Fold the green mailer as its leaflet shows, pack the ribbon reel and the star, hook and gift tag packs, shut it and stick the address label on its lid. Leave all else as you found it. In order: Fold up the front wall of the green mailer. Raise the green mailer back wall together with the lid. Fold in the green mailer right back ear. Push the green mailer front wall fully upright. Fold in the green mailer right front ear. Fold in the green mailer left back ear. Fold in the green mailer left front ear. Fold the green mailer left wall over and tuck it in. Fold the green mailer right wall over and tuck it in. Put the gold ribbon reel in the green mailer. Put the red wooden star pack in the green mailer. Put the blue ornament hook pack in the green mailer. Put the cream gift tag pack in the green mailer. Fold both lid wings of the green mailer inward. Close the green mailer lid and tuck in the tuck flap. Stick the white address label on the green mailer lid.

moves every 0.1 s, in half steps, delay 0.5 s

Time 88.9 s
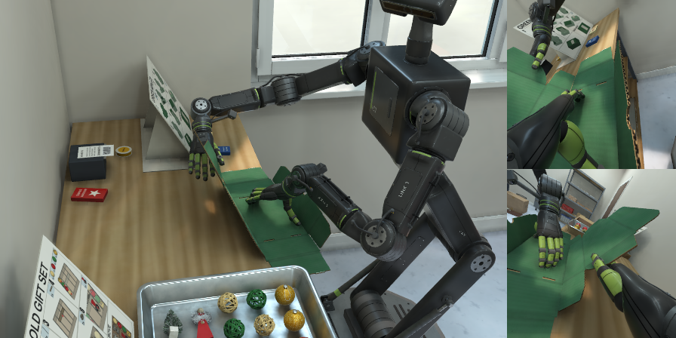C530 R476726637517594471501471404029t555604574i527643596m504652604r482645597l460623585e534679696 L526743607498600502574503433096t515537605i521370607m504369608r487369605l470376584e587703526

R522484509497494499500 Lm504510506
R521486507497496499500t499500500
R519488506500496500500t497501500i502500499
R513490504500496500500t499500500
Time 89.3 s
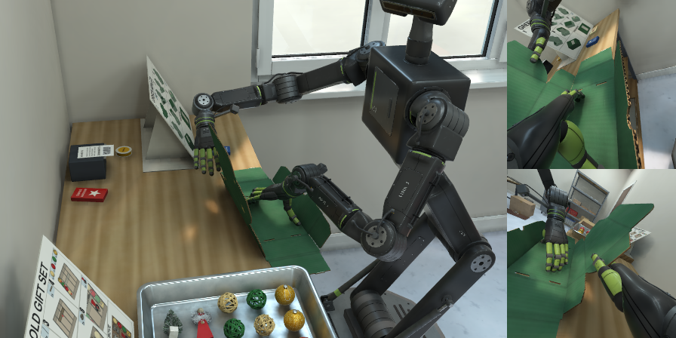C530 R480722639518594472505471405029t554604574i527644596m504652604r482645597l460623585e536679699 L526743607497600503574504433096t515537605i521370607m504369608r487369605l470376584e587703526

Ri502501499
Ri502500501
hold
Ri503500500
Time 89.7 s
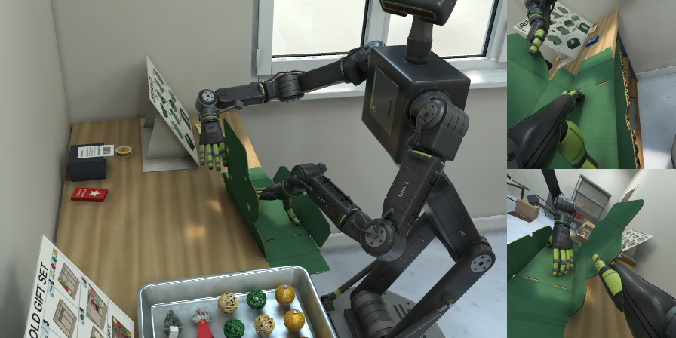C530 R484720640519594472508470405029t555604574i527644596m504652604r482645597l460623585e538679704 L526743607498600502574503433096t515537605i521370607m504369608r487369605l470376584e587703526

Rt499501500 Lm503510505
Rm500502498
Rt501500500
Rm500502497
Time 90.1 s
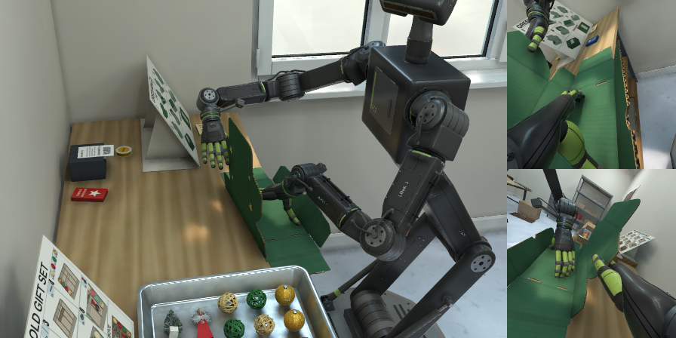C530 R485719641520594472509470405029t554604574i526644597m504652604r482645597l460623585e538679705 L526743607498600502574503433096t515537605i521370607m504369608r487369605l470376584e587703527

Ri502500500m500502497
R494502496t499500500m500501499
R486506494500502500500m500499500 Lm503511506
R478514491i502499501
R472518489501504502500
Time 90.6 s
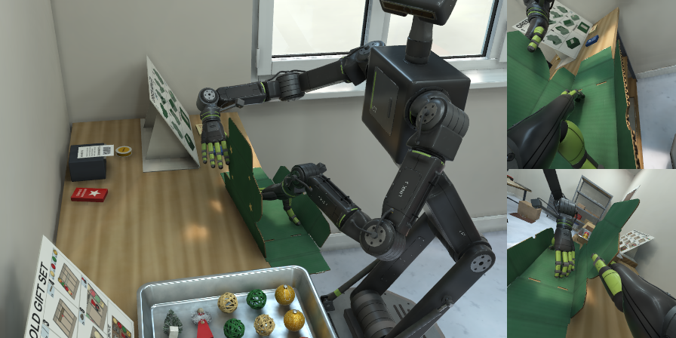C530 R485719641520594472509470405029t555604574i527644596m504653603r482645597l460623585e538679705 L526743607498600502574503433096t515537605i521370607m504369608r487369605l470376584e587703527

R472520489501504502500i501499501
R473522491501506502500t499500500
R475524490501506502500
R477526489501506502500 Lt500494505
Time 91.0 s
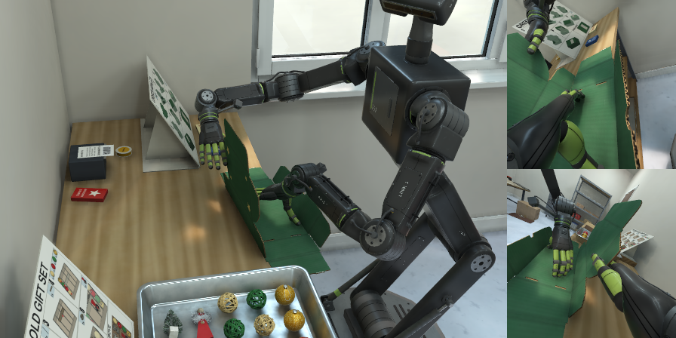C530 R483720640520594472507470405030t555604574i527644596m504653602r482645597l460623585e537679703 L526743607498600502574503433096t515537605i521370607m504369608r487369605l470376584e587703527

R479526490501506502500i500499501
R483528493501506502500t500500501
R483532493501508502500t501500501
R486530494500508500500t500500501
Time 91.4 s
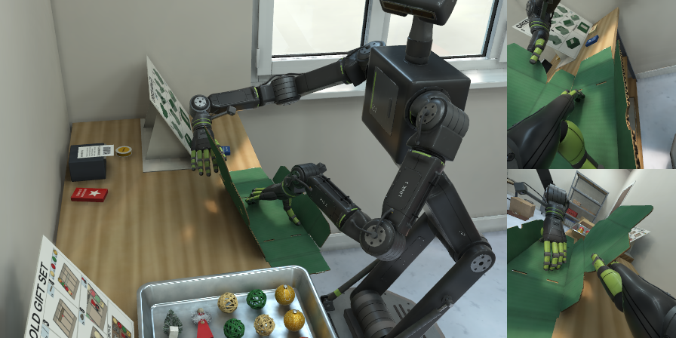C530 R477725638519594471504470405029t555604574i528643597m504653602r482645597l460623585e534678696 L526743607498600502574503433096t515537605i521370607m504369608r487369605l470376584e587703527

R488524495i500500499
R492516497501504502500
R497508499t498501500i500501500
R500502500t498501500i500501499
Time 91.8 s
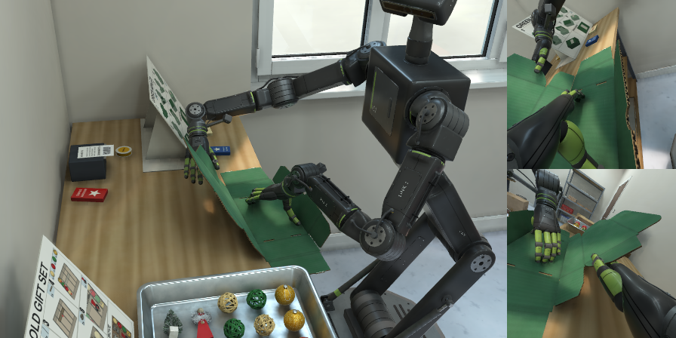C530 R472731636517594471499470405029t555604574i528643598m504653602r482645597l460623585e531678688 L526743607498600502574503433096t515537605i521370607m504369608r487369605l470376584e587703527

Lm504512506
hold
Rt498500500
hold
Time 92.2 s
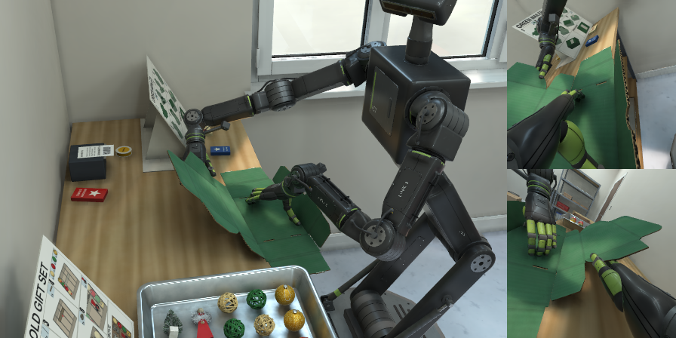C530 R470736635516594470495470405029t558603574i527642597m504653602r482645597l460623585e529676681 L526743607498600502574503432096t515537605i521370607m504369608r487369605l470376584e587703527

hold
Rt499500501i501503496
Rt502499501i501503495 Lm503512507
R501500502i501504494
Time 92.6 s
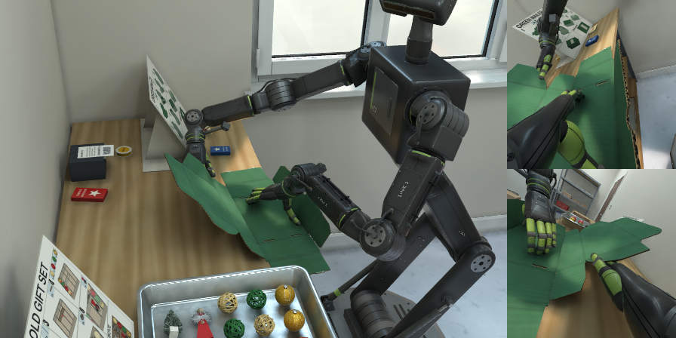C530 R470736635516594470495470405028t556604574i526641600m504653602r482645597l460623585e529677681 L526743607498600502574503433096t515537605i521370607m504369608r487369605l470376584e587703527

Rt499501500
Rt499501500i500504494
Ri500503494
Ri500504493
Ri501505492 Lt500493506i500502502r500501501l500501501
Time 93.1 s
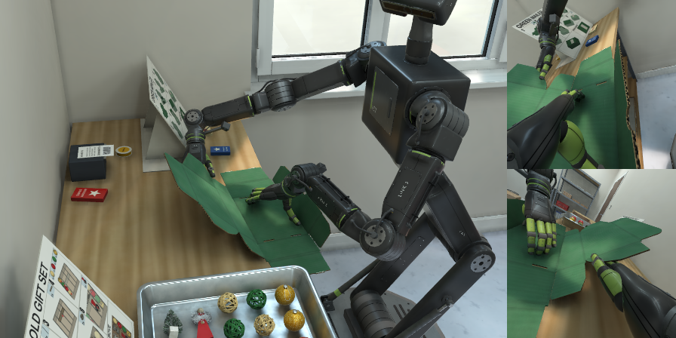C530 R470736635516594470495470405029t556603575i527641600m504653602r482645597l460623585e529677681 L526743607498600502574503433096t515537605i521370607m504369608r487369605l470376584e587703527

Rt501500500i501505491 L509516496495500494500t500489509i500513510m501516511r500512510l502511511
Rt500500499i501505490 L505500493494498492500t500487511i500513510m500513510l502511511
Ri501505491 L507490474494490492500i500513510m499514511r500512509l501505505
Rt499500500i501504491 L512490449496480493500t500491506i500508505m499510505l500501501
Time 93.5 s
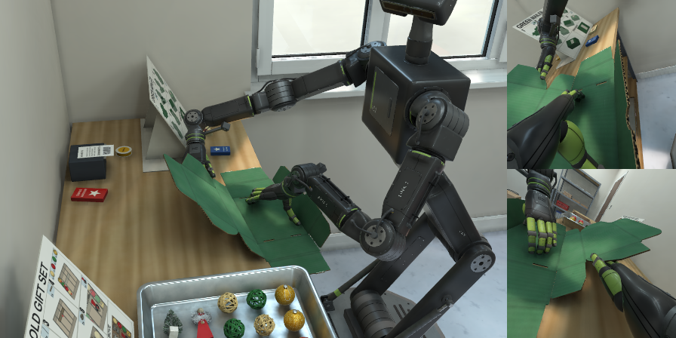C530 R470737635516594470495470405029t556604575i526643598m504653602r482645597l460623585e529677681 L526743607498600502574503433096t515537605i521370607m504369608r487369605l470376584e587703527

Rt497501501i501499498 L517492431497476495500t500494504i500505503m499509505
Rt496501501i501497502 L520494425498476496500t500494504i500507503m499506502
Rt497501501i501499502 L522496424498478496500t501487505i499515505m500509502
Rt496501501i502500501 L523498426499480498500t502469508i499522506m500514503
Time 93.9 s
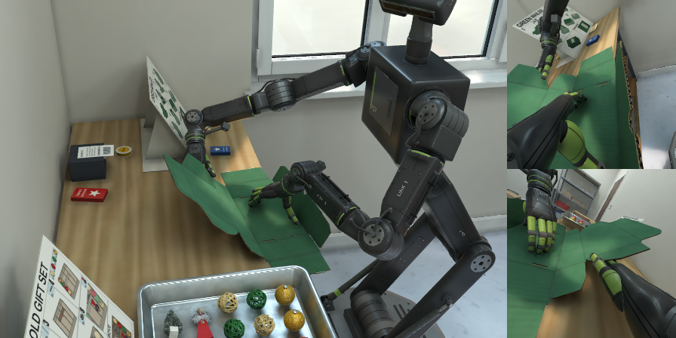C530 R469737635516594470495470405032t558603574i527647593m504653602r482645597l460623585e529677681 L526741607499600501574501433096t515532610i521376613m505371612r487378612l472386595e586703527

Rt495501501i502500501 L524498427499482498500t502465506i499520504m500515504
Ri501499502 L525500425499480498500t501475503i499514503m500509503
Rt495501501i501499503 L523506421501478497500t497487500i500502500m500502501
Ri501499503 L522510419501476497500t495504499i500493499m500496500
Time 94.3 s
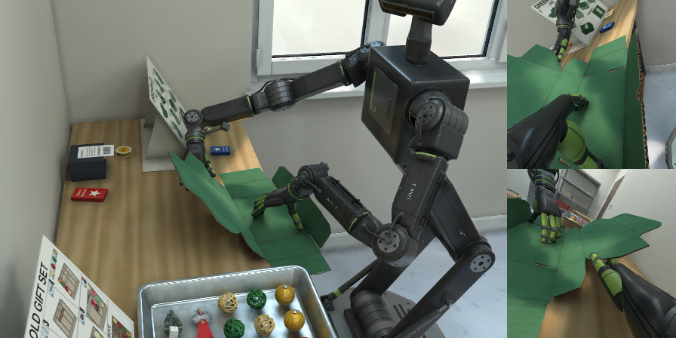C530 R469737635516594470495471405032t558603574i527646589m504653602r482645597l460623585e529677681 L529739592502600500585498447096t515520619i521387620m504382618r487384616l472387596e593701519

Ri501498503 L523510421502474499500t495518498i500488498m500493499
Rt497501500 L525510420500474500500t495524497i500488497m500493499
Ri501499502 L526508422500474500500t496522496i500491497m500495499
Ri501499502 L525506425502476499500t498516497i500493498
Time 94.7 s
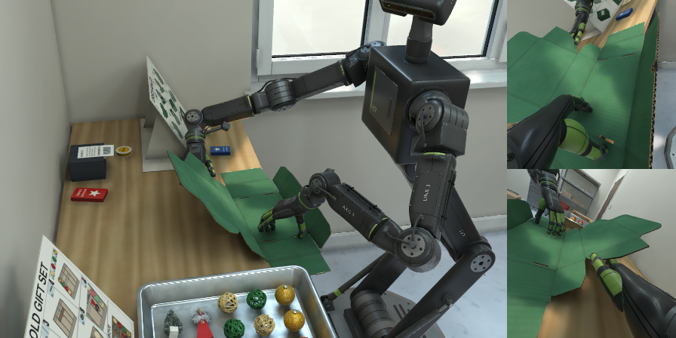C530 R469736636516594470495470405032t558603574i527647590m504653602r482645597l460623585e529677681 L533737579503600501591498459073t521489626i520407625m504397622r487384616l472387596e603697509

Rt494502500 L522504433502478499500t499512498i501497500m499503503r500505504l500504503e537454468
L518502446502482499500t500512496i501494498m498499501r500501500l500501500
Ri500499501 L496498520500506500500l500499499
Rt498501500 Lr500498498
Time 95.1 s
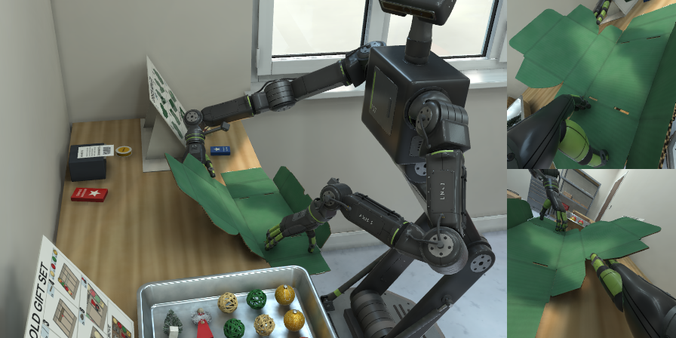C530 R469737635516594470495470405031t557603574i527645594m504653602r482645597l460623585e529677681 L538738560503600504598498479096t517502623i521394622m505388621r487384616l472387596e615690501

Li500499499
Rt498501501i500500501 Lm500500499
Rt495502501
L502498499
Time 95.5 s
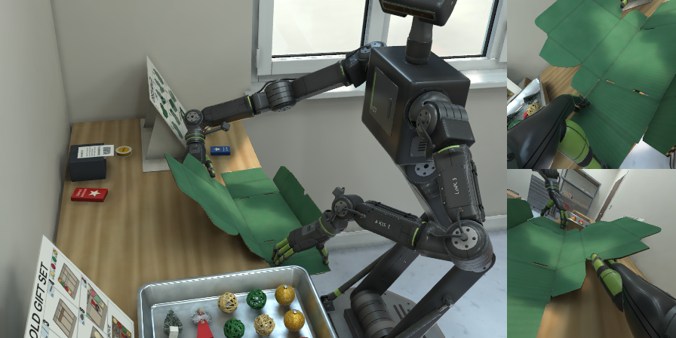C530 R470736635516594470495470405030t556603574i527644596m504653602r482645597l460623585e529677681 L542738548502600505600499492096t515518620i521388620m505385621r487386618l472390598e623681494

Rt496501500i500498502 L502494495500498500500
Rt494502500i500497503 L502490490
Rt497501500i500498502 L504490485499494503500
Ri500501498 L504492480499492503500
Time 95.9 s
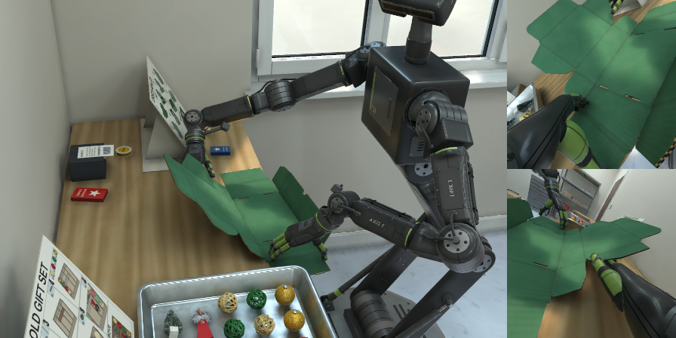C530 R469737635516594470495470405030t556604574i527644597m504653602r482645597l460623585e529677681 L540738553502600505599498486096t515521618i521386619m504385620r487385616l472387596e621684496

Rt498501500i501501498 L504496478501492502500
Ri501502497 L504500480500492500500
Rt498500501i501503497 L501502484500494500500
Rt498500501 L501502488500496500500
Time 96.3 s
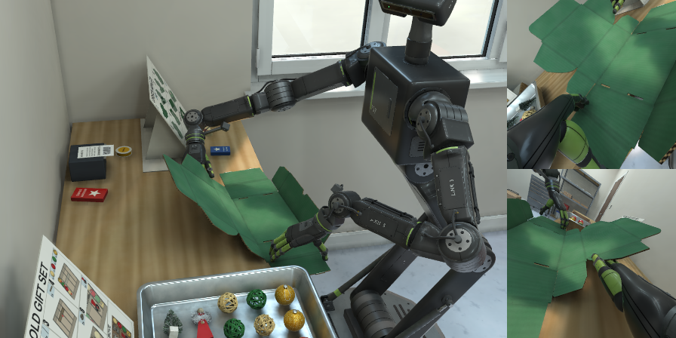C530 R469737635516594470495470405027t554605574i526641600m504653602r482645597l460623585e529677681 L540737551502600505599498488096t515521618i521385619m504385620r487385616l472387596e621683496

Ri501502497
Ri501501498
Rt499500501
Ri501501500
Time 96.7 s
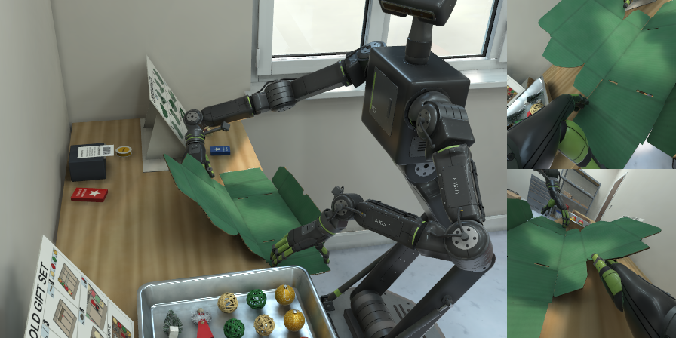C530 R469737635516594470495470405028t555605574i526642598m504653602r482645597l460623585e529677681 L541737547501600505600499494096t515521618i521385619m504385620r487385616l472387596e624680494

Ri501500500
Rt500500501i501500500
Rt498500500 L502498504
Rt497501500
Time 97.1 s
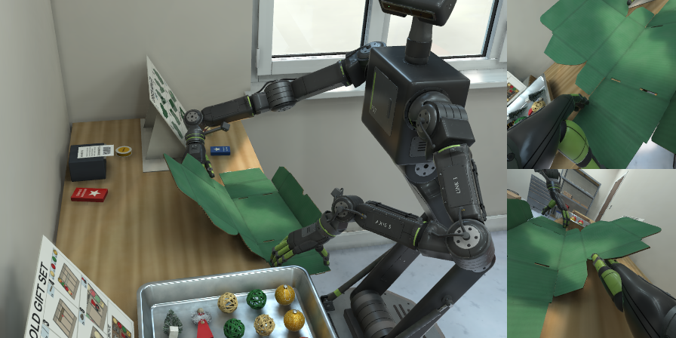C530 R469736635516594470495470405029t555604574i526644596m504653602r482645597l460623585e529677681 L541737546501600505600499495096t515521618i521385619m504385620r487385616l472387596e624680494

Rt494502500
Rt498501500 L501498502
Rt498500500i500500501
Rt499500500
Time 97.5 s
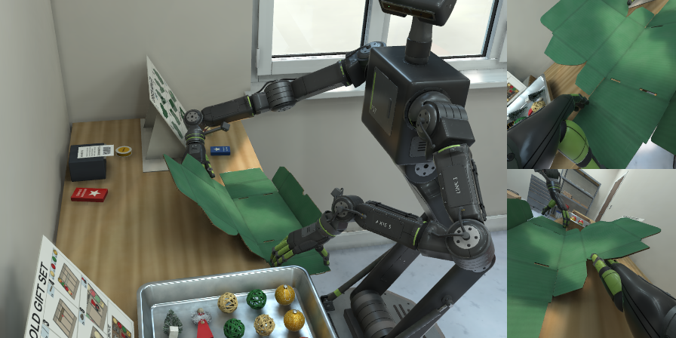C530 R469737635516594470495470405030t556604575i527644596m504653602r482645597l460623585e529677681 L541738546501600505600499495096t515521618i521385619m504385620r487385616l472387596e624680494

Ri500499501 L503504501
Rt498501500i500498502 L503514501
Ri500498502 L501518502
Ri500500499 L503520501
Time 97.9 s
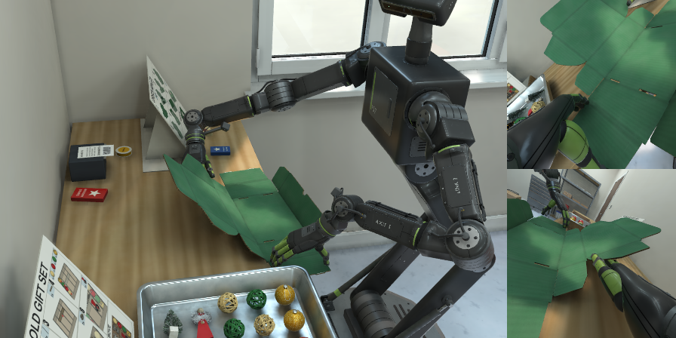C530 R469737635516594470495470405030t555604575i527644596m504653602r482645597l460623585e529677681 L541738546501600505600499495096t515521618i521385619m504385620r487385616l472387596e624680494

Rt499500500 L503524501m501499501
L503526501
Ri501502498 L504528500
Rt498500501 L504530500m502498502
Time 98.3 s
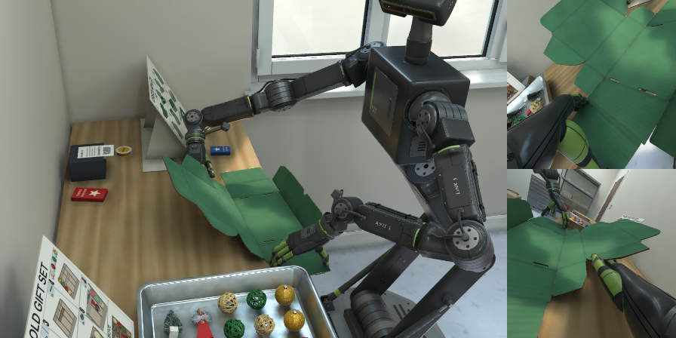C530 R469736635516594470495470405029t555604574i527643598m504653602r482645597l460623585e529677681 L540739546500600505600500495096t515521618i521385619m503385619r487385616l472387596e624681494

L504532500m502497502
Lt500498501m502497503
Lm502496503
Rt498501500
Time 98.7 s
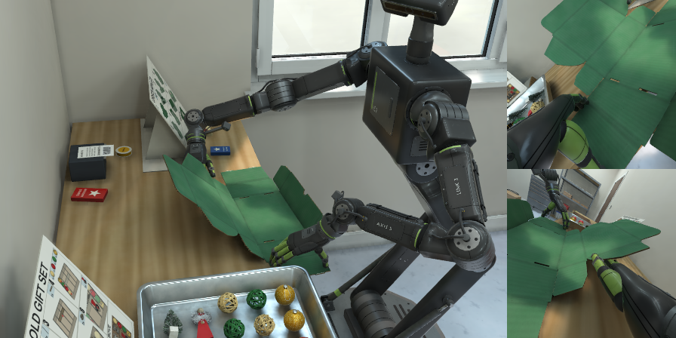C530 R470736635516594470495470405029t555604574i526643597m504653602r482645597l460623585e529677681 L540739546498600504600502495096t515522617i521385619m503386619r487385616l472387596e625682495

Ri501500500 Lm503495502
L506534499t501497501
Rt499500500i502500501 Lm503494501
Lt501496501m503493501
hold
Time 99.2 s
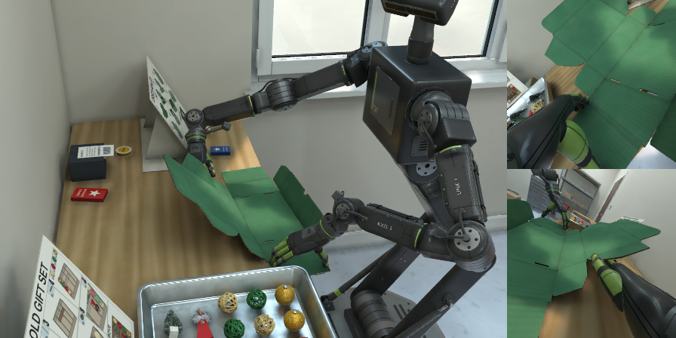C530 R470736635516594470495470405030t555604574i526644596m504653602r482645597l460623585e529677681 L540739546497600504600503495096t515523617i521385619m503387620r487385616l472387596e625682495

R499496498t500500501i500498502 Lm503493500
R501488497500498500500t501500500i500497502
R505480497500496500500
R510472497500494500500i500501498 Lm501503501
R513470500502492499500i500503497 Lt502496502m500504502
